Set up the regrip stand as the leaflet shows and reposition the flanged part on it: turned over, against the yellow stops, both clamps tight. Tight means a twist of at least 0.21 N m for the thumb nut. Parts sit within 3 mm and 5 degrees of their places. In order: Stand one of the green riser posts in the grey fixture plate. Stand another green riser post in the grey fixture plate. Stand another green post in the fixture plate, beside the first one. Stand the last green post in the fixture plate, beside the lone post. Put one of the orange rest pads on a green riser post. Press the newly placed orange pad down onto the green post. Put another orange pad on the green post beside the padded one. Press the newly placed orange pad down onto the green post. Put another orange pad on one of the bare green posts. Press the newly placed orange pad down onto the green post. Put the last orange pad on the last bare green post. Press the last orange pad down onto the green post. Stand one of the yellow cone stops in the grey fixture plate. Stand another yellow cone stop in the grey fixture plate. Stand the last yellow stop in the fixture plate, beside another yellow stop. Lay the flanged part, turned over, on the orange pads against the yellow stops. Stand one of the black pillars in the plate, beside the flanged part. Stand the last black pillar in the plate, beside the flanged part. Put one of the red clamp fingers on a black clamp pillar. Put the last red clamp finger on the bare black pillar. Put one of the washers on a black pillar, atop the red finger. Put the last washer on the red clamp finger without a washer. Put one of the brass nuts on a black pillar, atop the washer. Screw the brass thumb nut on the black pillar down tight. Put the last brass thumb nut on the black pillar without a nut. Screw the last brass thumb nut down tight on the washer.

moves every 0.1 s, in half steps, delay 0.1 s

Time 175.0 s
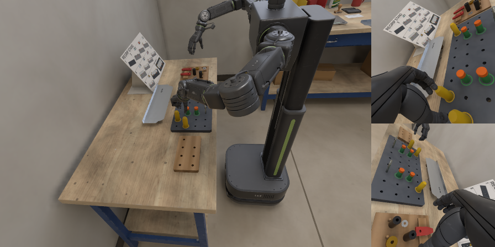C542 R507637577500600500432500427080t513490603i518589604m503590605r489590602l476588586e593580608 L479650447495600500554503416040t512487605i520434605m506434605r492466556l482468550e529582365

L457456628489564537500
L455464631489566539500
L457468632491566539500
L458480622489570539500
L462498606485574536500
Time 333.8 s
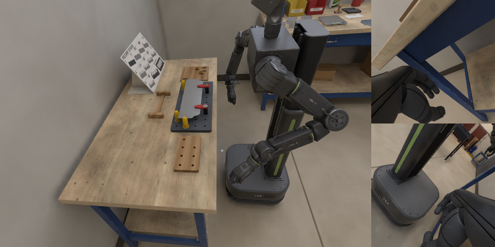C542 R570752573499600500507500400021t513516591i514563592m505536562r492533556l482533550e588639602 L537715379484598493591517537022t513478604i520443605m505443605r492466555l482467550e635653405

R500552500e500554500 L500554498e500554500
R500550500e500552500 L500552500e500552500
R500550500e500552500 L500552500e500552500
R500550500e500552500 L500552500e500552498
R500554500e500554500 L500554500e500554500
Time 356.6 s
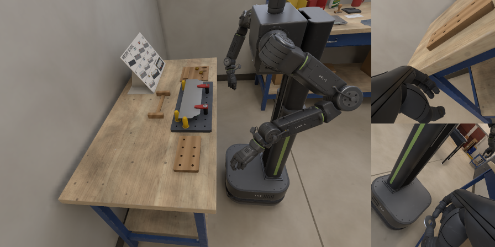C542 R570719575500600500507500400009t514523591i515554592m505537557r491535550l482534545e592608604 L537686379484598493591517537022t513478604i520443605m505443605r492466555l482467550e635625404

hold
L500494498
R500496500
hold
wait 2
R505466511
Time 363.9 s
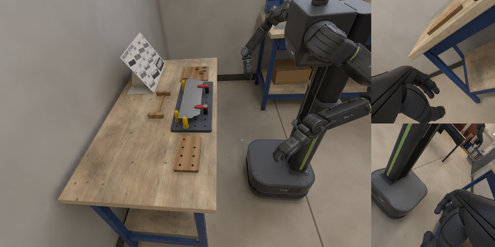C542 R604715598500600500499500400021t514516590i514563591m506537562r492534555l482533550e638609611 L584688386484598493591517538022t513478604i520443605m505443605r492466555l482467550e682625412

R500558500e498560498 L500560498e498558500
R500566498e499566496 L500568498e498562502
R500566498e499566496 L498566498e498560502
R498560498e498560498 L498560498e498558502
R498554498e500554500 L498554500e500554500
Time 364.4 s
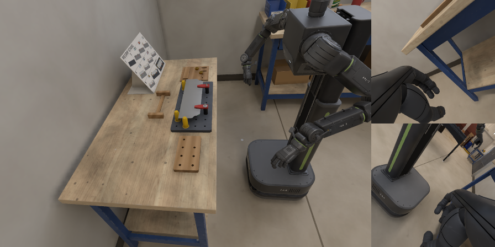C542 R604729598500600500499500400021t514516590i514563591m506537562r492534555l482533550e638621611 L584701386484598493591517538022t513478604i520443605m505443605r492466555l482467550e682637412

R500552500e500552500 L500554500e500554500
R500552500e500554500 L500554500e500554500
R500550500e500552500 L500552498e500552500
R500550498e500550500 L500550498e500552500
R500552498e500552500 L500552498e500552500
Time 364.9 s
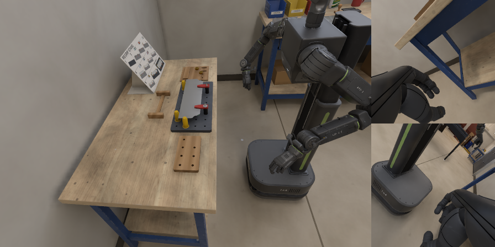C542 R604740598500600500499500400021t514516590i514563591m506537562r492534555l482533550e638633611 L584712386484598493591517538022t513478604i520443605m505443605r492466555l482467550e682648412

R500552498e500552500 L500554498e500554500
R500552498e500552500 L500554500e500554500
R500554500e500554500 L500556500e500554500
R500554500e500554500 L500554500e500554500
R498552500e500554500 L500554498e500554500
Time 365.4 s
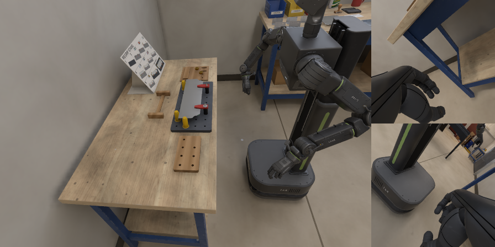C542 R604751598500600500499500400021t514516590i514563591m506537562r492534555l482533550e638643611 L584723386484598493591517538022t513478604i520443605m505443605r492466555l482467550e682659412

R500550498e500552500 L500552498e500554500
R500550498e502552500 L500552498e500554500
R500554498e500556500 L500556498e500556500
R500554500e500556500 L500556500e500556498
R500558500e500558500 L500558500e500558500
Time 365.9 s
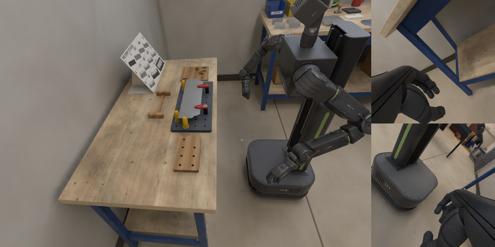C542 R604761598500600500499500400021t514516590i514563591m506537562r492534555l482533550e638654611 L584733386484598493591517538022t513478604i520443605m505443605r492466555l482467550e682670412

R500558500e500560500 L498560500e500558500
R500556498e500558500 L500558498e500558500
R500556498e500556500 L500558498e500556500
R500552498e500554500 L500554498e500554500
R500554500e500554500 L500554500e500554500
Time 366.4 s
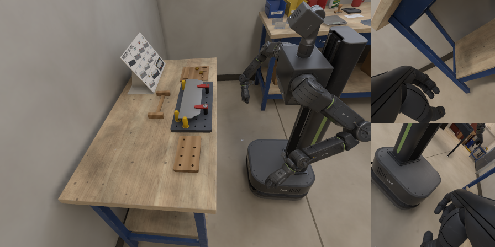C542 R604774598500600500499500400021t514516590i514563591m506537562r492534555l482533550e638666611 L584746386484598493591517538022t513478604i520443605m505443605r492466555l482467550e682682412

R500554500e500556500 L500554500e500554500
R500554500e500556500 L500556500e500556500
R500552500e500554500 L500554498e500556500
R500554498e500554500 L500556498e500556500
R500554498e500556500 L498556498e500556500
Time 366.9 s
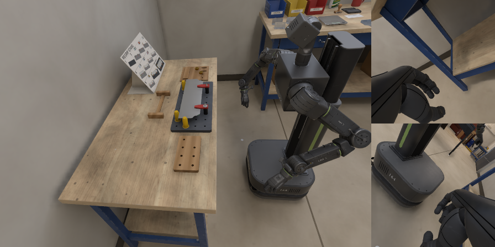C542 R604785598500600500499500400021t514516590i514563591m506537562r492534555l482533550e638678611 L584757386484598493591517538022t513478604i520443605m505443605r492466555l482467550e682693412

R498554498e500556500 L500556500e500554500
R500552500e500554500 L500554500e500554498
R500554500e500554500 L500554500e500554498
R500554500e500556500 L500556498e500556500
R500552498e500554500 L500554498e500556500
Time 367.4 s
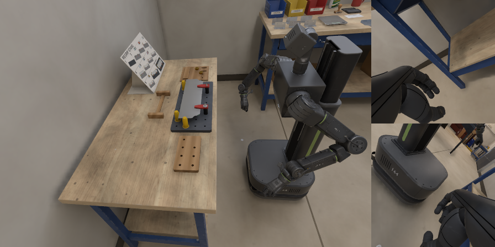C542 R604796598500600500499500400021t514516590i514563591m506537562r492534555l482533550e638689611 L584769386484598493591517538022t513478604i520443605m505443605r492466555l482467550e682704412

R500548498e502550502 L500548498e502552498
R500540500e501542504 L500542500e502548496
R500532500e501534504 L500534500e502538498
R500522500e500524502 L500524500e500528498
R500514500 L500514498
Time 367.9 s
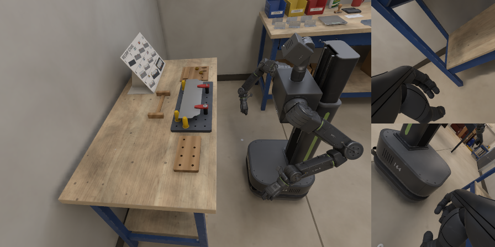C542 R604805598500600500499500400021t514516590i514563591m506537562r492534555l482533550e638698611 L584778386484598493591517538022t513478604i520443605m505443605r492466555l482467550e682715412

hold
hold
hold
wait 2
R500504500 L500506500
R500512500e500514500 L500514500e500514502
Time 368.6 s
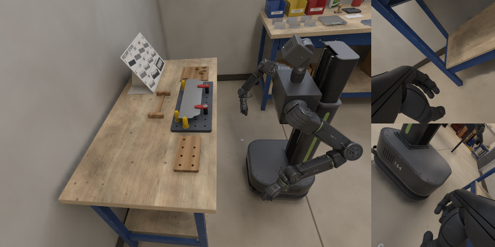C542 R604806598500600500499500400021t514516590i514563591m506537562r492534555l482533550e638700612 L584779386484598493591517538022t513478604i520443605m505443605r492466555l482467550e682716412

R500522500e500524500 L500524500e500524500
R500532498e500534500 L500534500e500536500
R500542500e500542500 L500544498e500544500
R500552500e500552500 L498552498e498552500
R500560500e498562498 L498562500e498558502
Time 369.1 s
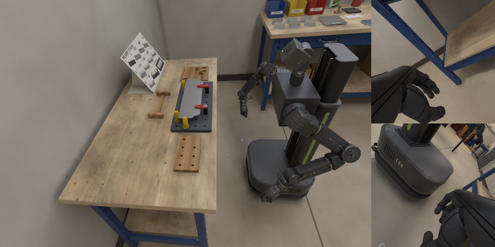C542 R604811598500600500499500400021t514516590i514563591m506537562r492534555l482533550e638705611 L584784386484598493591517538022t513478604i520443605m505443605r492466555l482467550e682721412

R500562498e499564496 L500564500e498560502
R500562498e498562498 L500564500e498558502
R500558498e498558498 L500560500e500556500
R500554500e500556500 L500556500e500556500
R500556500e500558500 L500558500e500558500
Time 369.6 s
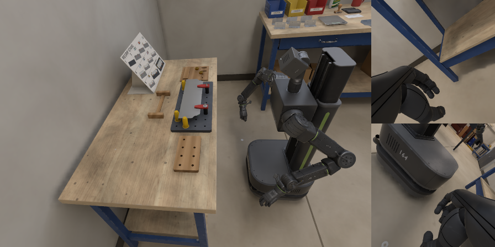C542 R604825598500600500499500400021t514516590i514563591m506537562r492534555l482533550e638717611 L584797386484598493591517538022t513478604i520443605m505443605r492466555l482467550e682733412

R500558500e500560500 L500558498e500558500
R500556498e500558500 L500556498e500558500
R500556500e500556500 L500556500e500556500
R500556500e498558500 L500558500e500556500
R500556500e498556500 L500558500e500556500
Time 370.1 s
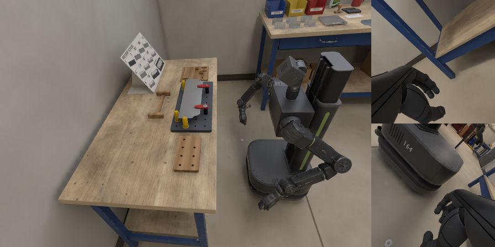C542 R604837598500600500499500400021t514516590i514563591m506537562r492534555l482533550e638729611 L584809386484598493591517538022t513478604i520443605m505443605r492466555l482467550e682745412

R498554500e500554500 L500556500e500556500
R498554500e500556500 L500556500e500556500
R500552500e502554500 L500554500e500556500
R500556498e500556500 L500556498e500556500
R500556500e500558500 L500558498e500558500
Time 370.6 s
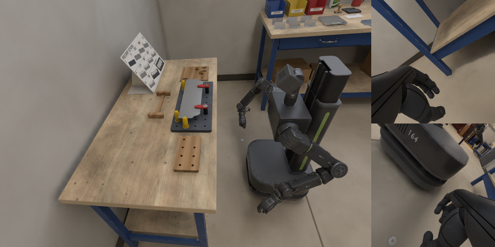C542 R604848598500600500499500400021t514516590i514563591m506537562r492534555l482533550e638741611 L584821386484598493591517538022t513478604i520443605m505443605r492466555l482467550e682756412

R500558500e500560500 L500560498e500558500
R500558500e500558500 L498560500e498558500
R500554500e500554500 L498556500e500556500
R500552500e500554500 L500554500e500554500
R500552500e500552500 L500552500e500554500
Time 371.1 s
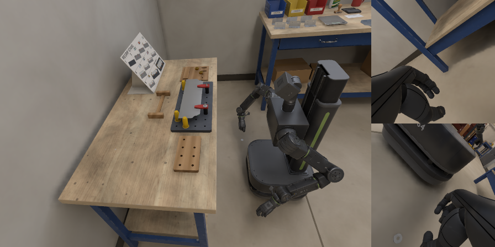C542 R604859598500600500499500400021t514516590i514563591m506537562r492534555l482533550e638753611 L584831386484598493591517538022t513478604i520443605m505443605r492466555l482467550e682768412

R500552500e500552500 L500552500e500552500
R500550500e500552500 L500552500e500552500
R500550500e500552500 L500552500e500552500
R500552498e500554500 L500554500e500552500
R500552500e500552500 L500554500e500552500
